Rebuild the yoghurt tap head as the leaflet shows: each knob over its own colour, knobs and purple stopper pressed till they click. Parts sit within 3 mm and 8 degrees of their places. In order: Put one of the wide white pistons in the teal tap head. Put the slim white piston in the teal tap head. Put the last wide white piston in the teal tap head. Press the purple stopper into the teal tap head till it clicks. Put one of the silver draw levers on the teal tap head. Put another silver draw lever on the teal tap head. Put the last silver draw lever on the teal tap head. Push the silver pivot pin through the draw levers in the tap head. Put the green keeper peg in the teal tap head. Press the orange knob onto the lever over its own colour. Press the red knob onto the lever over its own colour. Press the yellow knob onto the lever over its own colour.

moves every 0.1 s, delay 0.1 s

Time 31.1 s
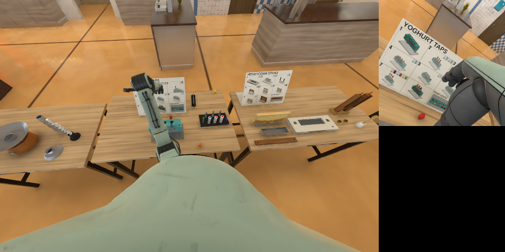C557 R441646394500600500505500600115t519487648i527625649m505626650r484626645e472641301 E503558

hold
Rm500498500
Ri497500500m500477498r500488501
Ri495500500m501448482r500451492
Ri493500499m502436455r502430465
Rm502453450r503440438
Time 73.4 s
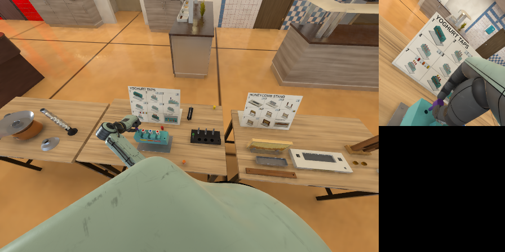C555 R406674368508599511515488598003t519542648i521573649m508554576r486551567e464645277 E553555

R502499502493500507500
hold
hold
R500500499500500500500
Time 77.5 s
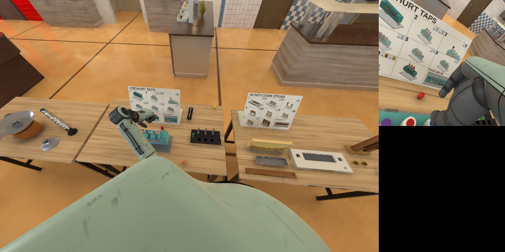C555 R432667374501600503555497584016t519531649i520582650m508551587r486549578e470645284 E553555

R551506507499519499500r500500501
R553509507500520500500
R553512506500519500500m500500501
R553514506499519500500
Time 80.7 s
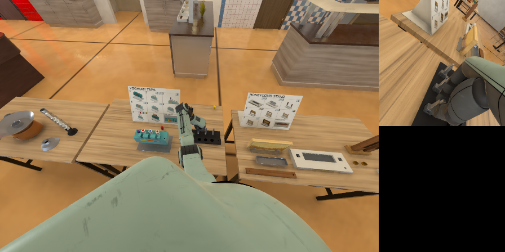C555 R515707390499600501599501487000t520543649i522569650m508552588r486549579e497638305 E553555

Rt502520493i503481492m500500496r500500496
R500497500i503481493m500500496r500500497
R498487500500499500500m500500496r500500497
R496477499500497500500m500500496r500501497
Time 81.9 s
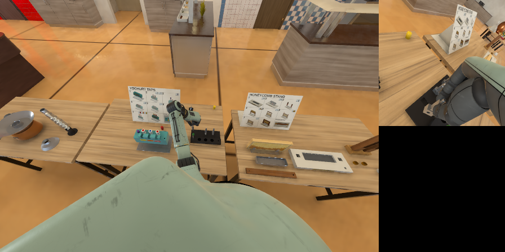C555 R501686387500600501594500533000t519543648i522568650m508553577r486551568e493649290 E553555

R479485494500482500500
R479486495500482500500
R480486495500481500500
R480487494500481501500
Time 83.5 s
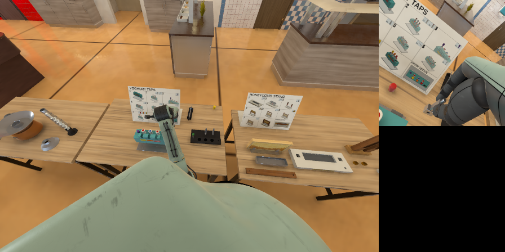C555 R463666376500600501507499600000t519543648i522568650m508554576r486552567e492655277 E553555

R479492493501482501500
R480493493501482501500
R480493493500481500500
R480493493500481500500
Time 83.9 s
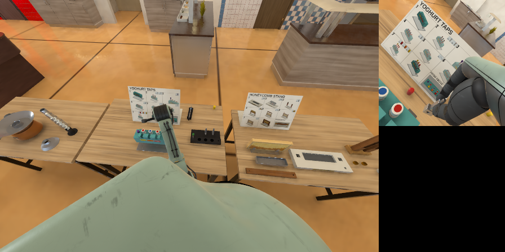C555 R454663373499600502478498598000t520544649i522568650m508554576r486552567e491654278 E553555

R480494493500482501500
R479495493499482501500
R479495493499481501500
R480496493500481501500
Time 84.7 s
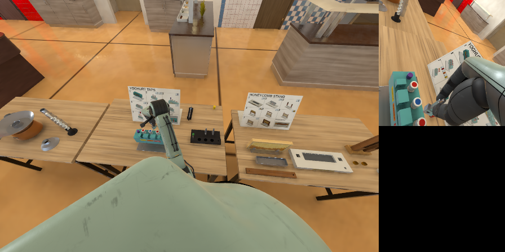C555 R435659367498600502428498569000t520544649i522568650m508554576r486552567e488651284 E553555

R480499492500482501500
R480500492500482500500
R480502492500481500500
R480504492500481501500
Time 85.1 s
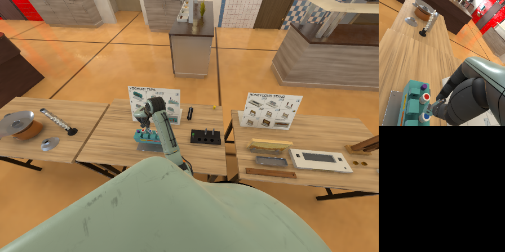C555 R426659363498600501411497546000t520544649i522568650m508554576r486552567e485648287 E553555

R480506492500482501500
R481509491500483501500
R486512493499487501500
R492512496499492501500
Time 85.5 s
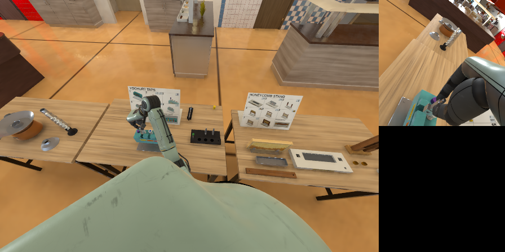C555 R417663359497600500402497520000t520544649i522568650m508554576r486552567e482646290 E553555

R496507498500496501500
hold
hold
hold
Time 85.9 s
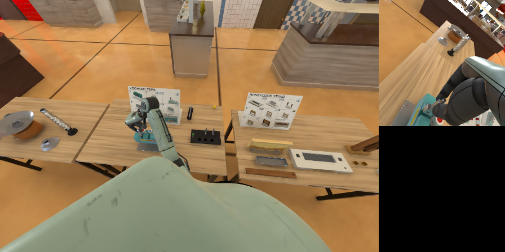C555 R415666359496600500401496515000t520544649i522568650m508554576r486552567e482646290 E553555

hold
R501501500500502500500
R501503499500503500500
R501504499500503500500
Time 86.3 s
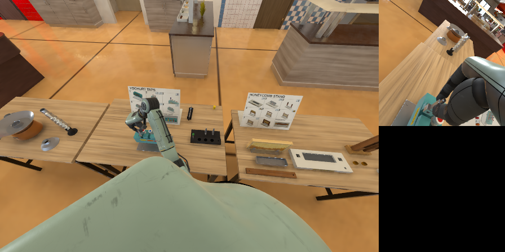C555 R416666359496600500402496517000t520544649i522568650m508554576r486552567e483647289 E553555

R501504499
R501506500500501500500
R500507500
hold
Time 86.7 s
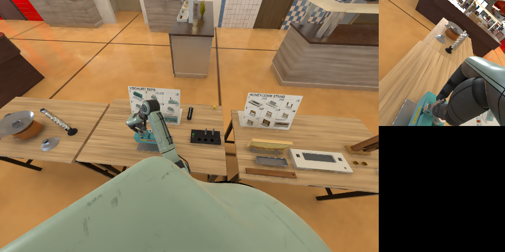C555 R416669359496600500402496519000t520544649i522568650m508554576r486552567e483648287 E553555

hold
hold
hold
R500507500
R500514500500501500500
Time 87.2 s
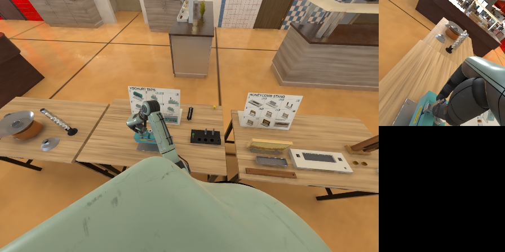C555 R416669359496600500402496519000t520544649i522568650m508554576r486552567e483648287 E553555

R501511504
R501503507
R501499506
hold
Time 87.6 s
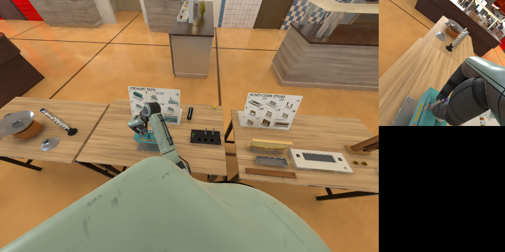C555 R416673361496600500402496520000t520544649i522568650m508554576r486552567e484648287 E553555

hold
hold
R500501499t502509497i502490496
Rt501500500i500499500
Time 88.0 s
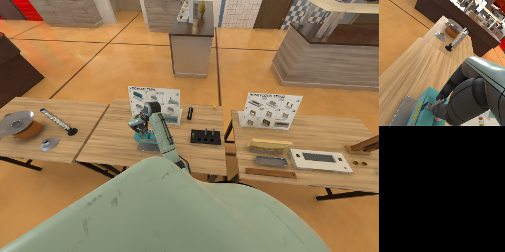C555 R416673361496600500402496520000t520544649i522569650m508554576r486552567e484648287 E553555

Rt500499500i500501500
R500499500
R500490500500501500500t500499500i500501500
R501481500500503500500
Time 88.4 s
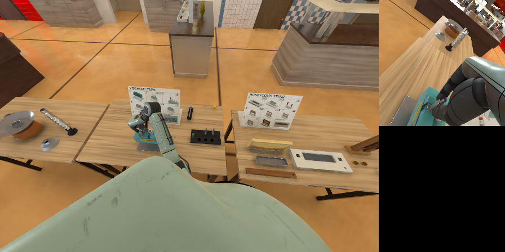C555 R416672361496600500402496520002t519541649i521571651m508554576r486552567e483648288 E553555

R503479501500509500500t500496500i499505500m500500501r500500501
R505482501500515500500t500492499i499508499m500500502r500498505
R507486501500518500500t500490500i499510499m500499508r500497508
R508490502500518499500t500493500m500499505r500497508
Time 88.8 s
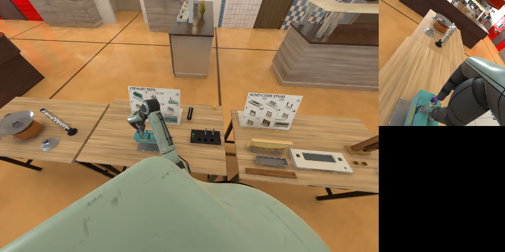C555 R418664361496600501408496540012t519534648i521578650m508553579r486550572e484649286 E553555

R509494503499518499500m500499508r500499506
R511496503500518499500m499500506r500500504
R513497504500518499500m499500506r500500503
R514498504500519500500
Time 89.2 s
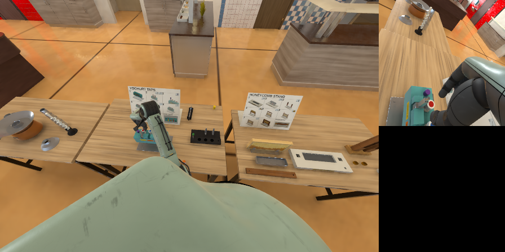C555 R423661363497600501423497564017t519531649i520582650m508552588r486548579e484651282 E553555

R515499504500519500500m500500502
R516500504500518499500
R517501505500518499500
R517501505500518499500
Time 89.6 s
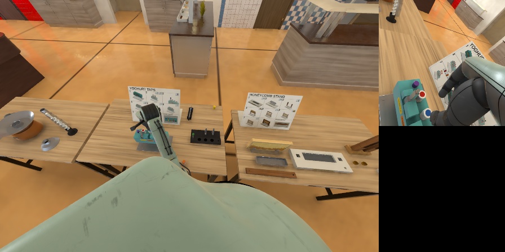C555 R430662365497600501445498583017t519531649i520582650m508552589r486548580e486653279 E553555

R518501505500518499500
R519502505500518499500
R521503505500519499500
R522504505500519499500
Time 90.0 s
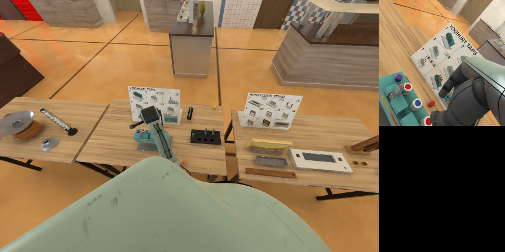C555 R439662367498600502471498596017t519531649i520582650m508552589r486548580e487654276 E553555

R522504506500518499500
R523504507500518499500
R524505506500518500500
R525506506500518500500
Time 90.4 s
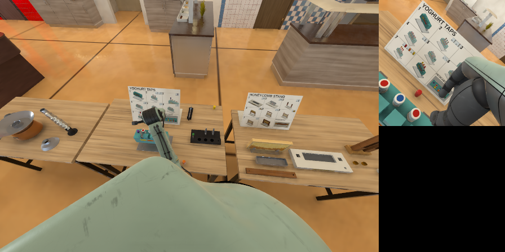C555 R449664370499600502499498600017t519531649i520582650m508552589r486548580e488655275 E553555

R526506507500519499500
R527506507500519499500
R527507507500518499500
R527508507499518499500
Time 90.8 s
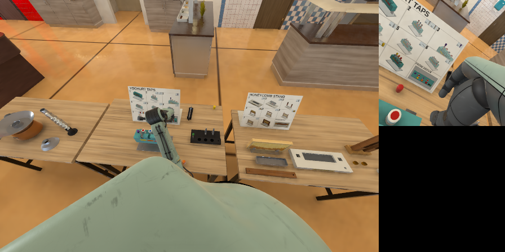C555 R461667373499600502528499596017t519531649i520582650m508552589r486548580e489655275 E553555

R529508507499518499500
R530508508500518500500
R530509508500519500500
R531510507500519499500
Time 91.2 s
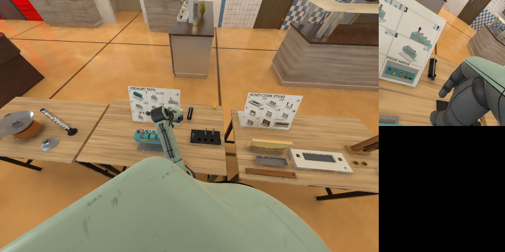C555 R475671377499600501554500584017t519531649i520582650m508552589r486548580e491654278 E553555

R530510507500518499500
R531510508500518499500
R532511508500519500500
R533512507500519500500
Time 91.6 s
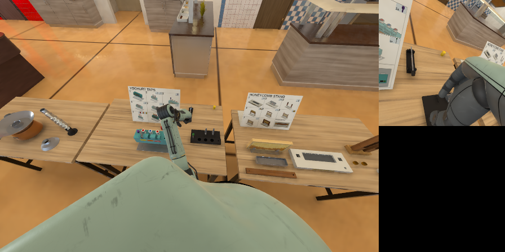C555 R489676380499600501576500565017t519531649i520582650m508552589r486548580e493653281 E553555

R533513507500518499500
R533513508500518499500
R533514508500518500500
R533515507500518500500
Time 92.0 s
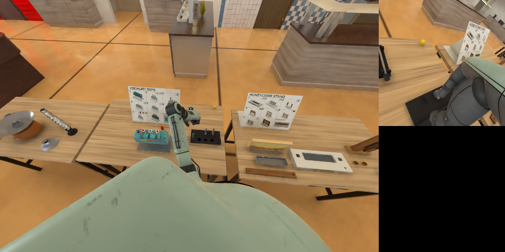C555 R504682384499600501591500541017t519531649i520582650m508552589r486548580e496651287 E553555

R534516506500519500500
R534516507500519500500
R533517507500518499500
R531519506500518499500
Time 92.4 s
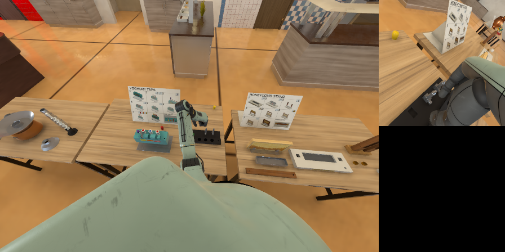C555 R519690387499600500599501513017t519531649i520582650m508552589r486548580e500647294 E553555

R529521505500517500500
R525521504500515500500
R517518503501511500500
R509514502501506499500
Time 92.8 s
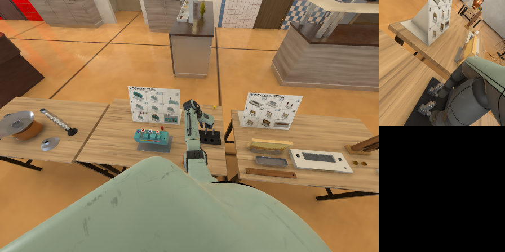C555 R529699389499600500600501490017t519531649i520582650m508552589r486548580e503642301 E553555

R504508500500503499500
hold
hold
hold
hold
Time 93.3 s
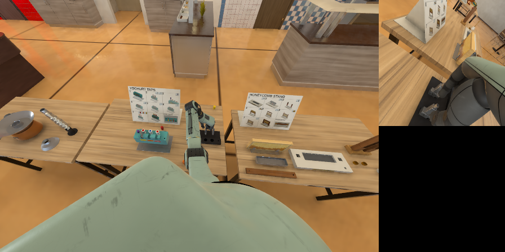C555 R531701389500600500599500488017t519531649i520582650m508552589r486548580e504641302 E553555

R499508500t500504500i500498500
R499516499t500505500i500496500
R499515499500501500500t500505500
R500510500t500504500i500496500
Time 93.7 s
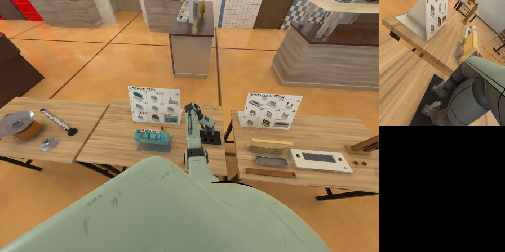C555 R530706389500600500599500487011t519535649i521579650m508552589r486548580e504641303 E553555

R500504500t500504500i500496500
Rt500504500i500496500
Rt500504500i500496500
Rt500504500i501496500
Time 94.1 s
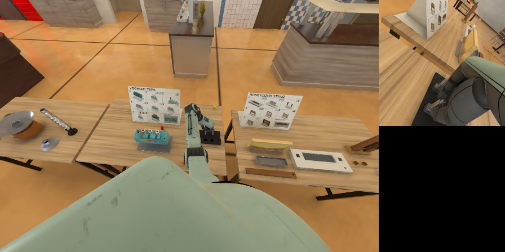C555 R530707389500600501599500487004t520540649i521575650m508552589r486548580e503641303 E553555

Rt500504500i501496500
Rt500504500i501496500
Rt500504500i500496500
Rt500503499i500497499
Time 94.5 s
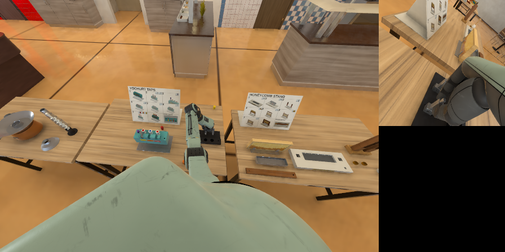C555 R530707389500600501599500487000t520543649i522571651m508552589r486548580e504641303 E553555

Rt501510496i501490496m500500497r500501497
R500499500500499500500t502517493i503484493m500500496r500500496
R499489500500498500500t502518493i503483493
R498479499500496500500t502518494i503484494m500500496r500500497
R495477498500490500500m500500496r500500497
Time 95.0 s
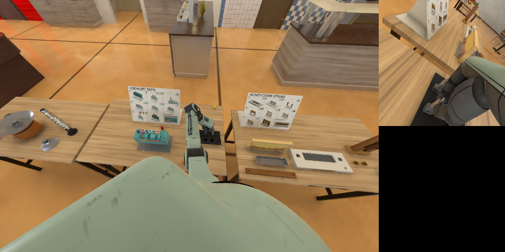C555 R530704389500600501599500489000t520544648i522570649m508552586r486548576e503642301 E553555

R492481497500484500500m500500496r500500497
R489483497500482500500m500500496r500501497
R487484496500481500500m500500496r500501497
R485484496500481500500
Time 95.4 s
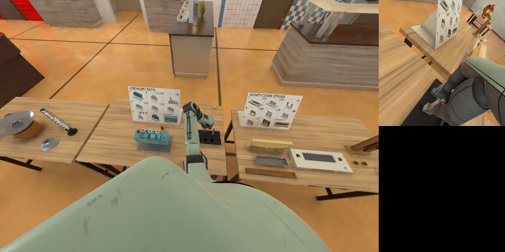C555 R526696388500600500599500513000t520545648i522570649m508553580r486549572e502648292 E553555

R484485495500482500500m500500497r500501497
R483485495500482500500
R483485494500482500500m500501498r500501498
R481485494500482500500
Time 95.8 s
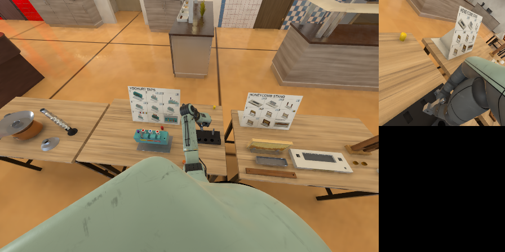C555 R518689385500600500591500541000t520545648i522570649m508553577r486550569e502652285 E553555

R480486494500482500500
R480486494500482500500
R479486493500481500500
R477486493501481500500
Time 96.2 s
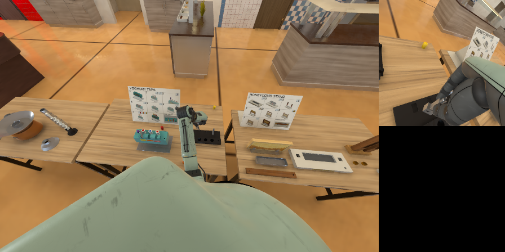C555 R510682383501600500576499565000t520545648i522570649m508554576r486551568e501655278 E553555

R477487493500482501500r500501499
R477487493500482501500
R476487492500482500500
R476488492500482500500
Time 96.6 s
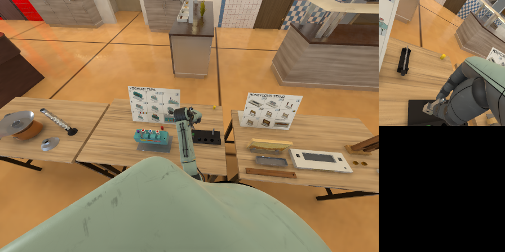C555 R499676379501600501554499584000t519545648i522570649m508554576r486552567e500657274 E553555

R476487493500482501500
R475488492500482501500
R474489492500482500500
R474489492500481500500
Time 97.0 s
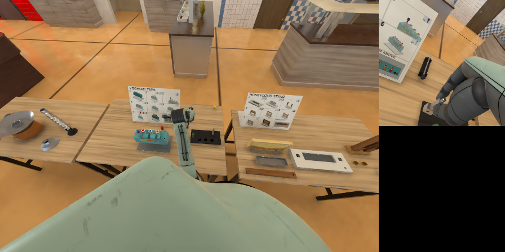C555 R488671376500600502528498596000t519545648i522570649m508554576r486552567e499657272 E553555

R474489492500481501500
R474490491500482501500
R474490491500482501500
R474491492500482501500
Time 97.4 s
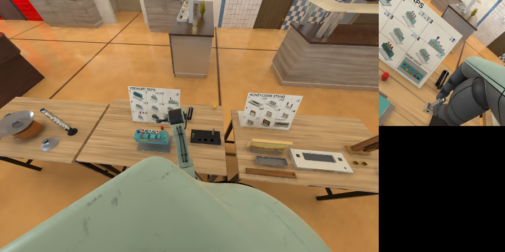C555 R476666372500600502500498600000t519545648i522570649m508554576r486552567e498658271 E553555

R474492492500482500500
R474492492500482500500
R474492492500481501500t504517494
R475493492499481501500
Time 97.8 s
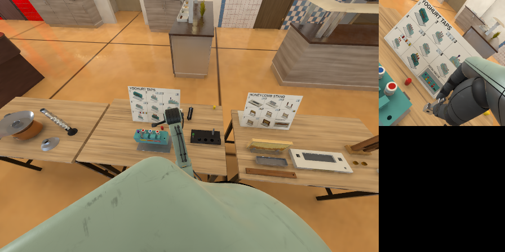C555 R464663368500600503471497596000t519545648i522570649m508554576r486552567e497657273 E553555

R476494492499482501500
R475495493500482501500
R475495493500482501500
R476496493500482501500
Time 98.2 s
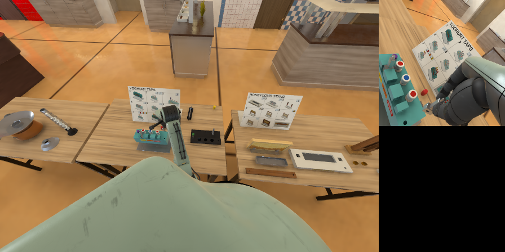C555 R453661365499600502445498584000t520545648i522570649m508554576r486552567e495655276 E553555

R477497493500481501500
R478498493500481501500
R479499493500482501500
R480500494500482501500
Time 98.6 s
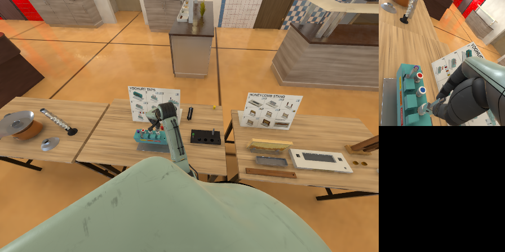C555 R442660362498600502424497564000t520545648i522570649m508554576r486552567e492654280 E553555

R480501494500482500500
R482502494499482500500
R483503495499482501500
R485505496500482501500
